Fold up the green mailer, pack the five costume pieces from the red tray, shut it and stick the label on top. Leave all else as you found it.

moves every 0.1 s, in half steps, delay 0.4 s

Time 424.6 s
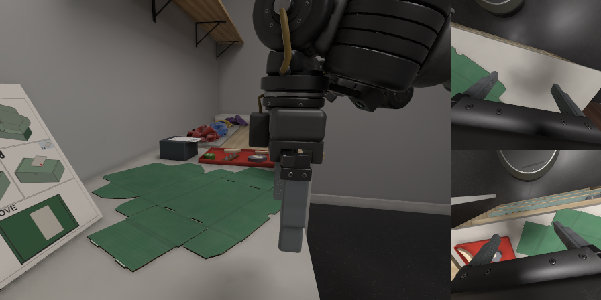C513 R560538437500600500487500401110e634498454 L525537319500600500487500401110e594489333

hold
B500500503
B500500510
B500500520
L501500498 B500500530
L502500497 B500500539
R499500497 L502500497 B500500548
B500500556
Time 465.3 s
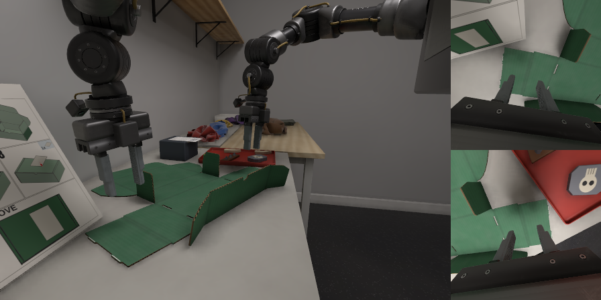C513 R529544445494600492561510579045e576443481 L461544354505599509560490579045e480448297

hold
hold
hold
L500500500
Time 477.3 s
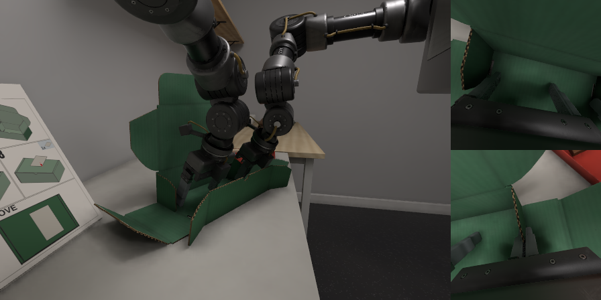C513 R516561422458585532561500579002e549461444 L489562392465590527562500579099e487466327

L501484491498498496460
L506444485496500495460
R498526503 L509410489498502496460e493426492
L514404487e494420494
L519422467496502495500e494428483
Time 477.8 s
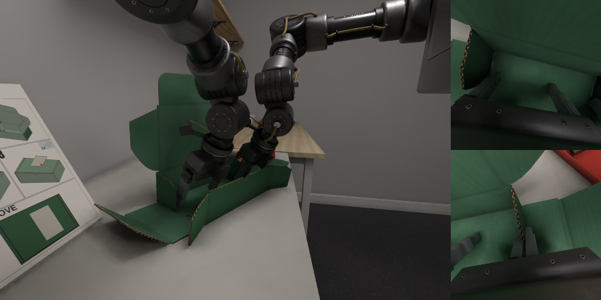C513 R516562422458585532561500579002e549461445 L489562392465590528562500579099e487466327

L523442440492502493500
L527472416492500491460
L531494402493500489460
L532502396491500488460
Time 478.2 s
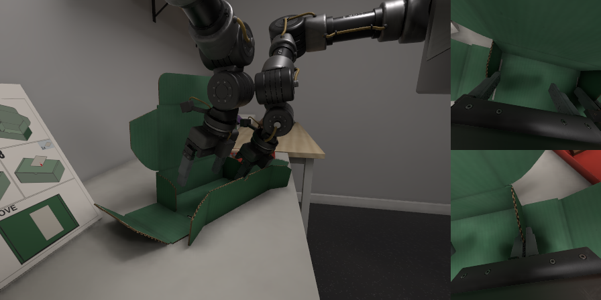C513 R516562422458585532561500579002e549461445 L492546389467591527563500578100e485453325

L533504399490500490460
L529512401490500490463
L524526410492500491500
L516552436493500492500e492538461
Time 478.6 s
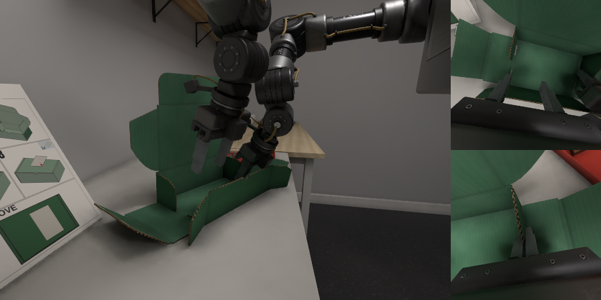C513 R516562422458585532561500579002e549461445 L498538372473593523563500578052e483445315

L507574467
L501586491
L491578499
L463550504502500497500
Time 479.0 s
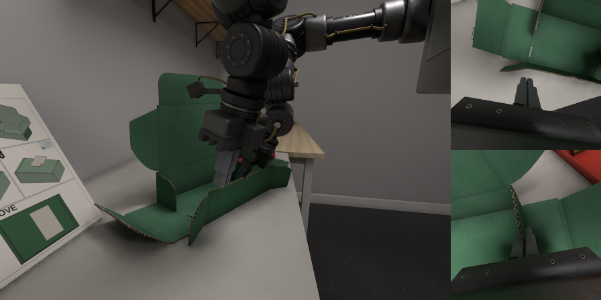C513 R516562422458585532561500579002e549461445 L505540351479596518563500578000e481447302

L436520507507500492500
L429504512512500491500
L434502518516500488500e506498430
L445502528514500487500
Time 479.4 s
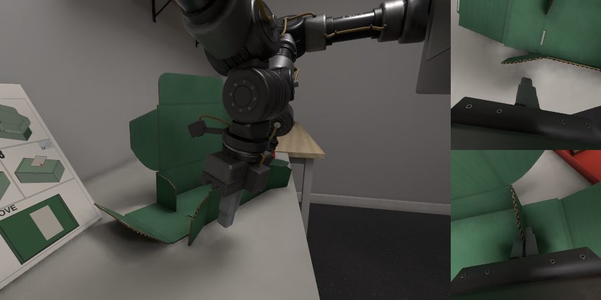C513 R516562422458585532561500579002e549461444 L506556347481597516563500577000e480460298

L454500536514500487500
L464504546512500484500
L473508551508502482500
L487510562502504480500
